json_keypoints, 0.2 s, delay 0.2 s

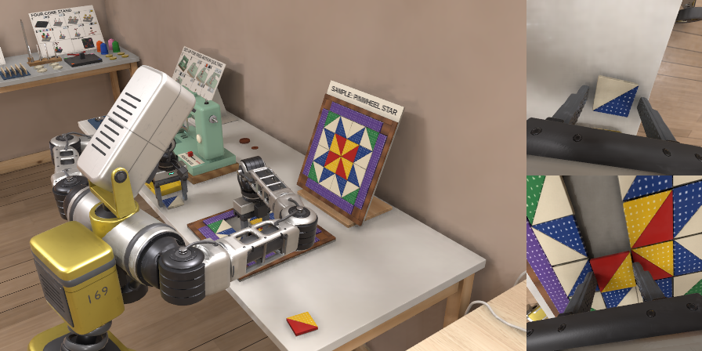R 460 27 810, 0 1 -100, 98 -21 0, 55. L 425 390 796, 0 0 -100, -96 27 0, 74. Base. Camera -389 -931 1658, 60 65 -46, 72 -70 -4
{"right": {"points": [458.9, 25.0, 929.9, 422.8, 34.3, 809.9, 496.2, 18.8, 810.0]}, "left": {"points": [425.8, 389.8, 916.4, 380.2, 402.4, 796.6, 470.7, 377.0, 796.3]}, "base": [0.0, 0.0, 0.000]}

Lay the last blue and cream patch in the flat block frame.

{"right": {"points": [459.0, 24.9, 930.2, 413.6, 36.2, 810.1, 505.6, 16.8, 810.3]}, "left": {"points": [425.8, 389.8, 916.7, 392.2, 399.0, 796.8, 458.6, 380.4, 796.6]}, "base": [0.0, 0.1, 0.000]}
